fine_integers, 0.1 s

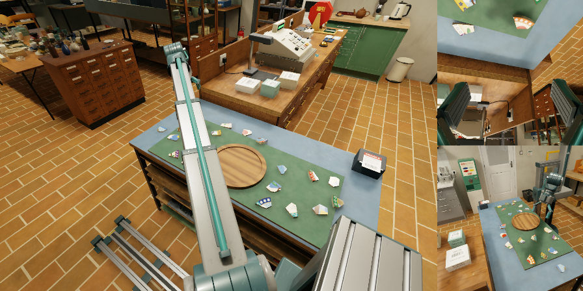R 682 -579 1131, 19 -45 -87, 92 39 0, 96. Base. Camera 4 103 1601, 43 -60 -68, -81 -59 0
68158,-57852,113146,14884,22438,-3855,9597,0,0,0

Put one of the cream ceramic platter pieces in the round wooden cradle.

69433,-59275,109146,16492,22253,-3673,9600,-2,0,0
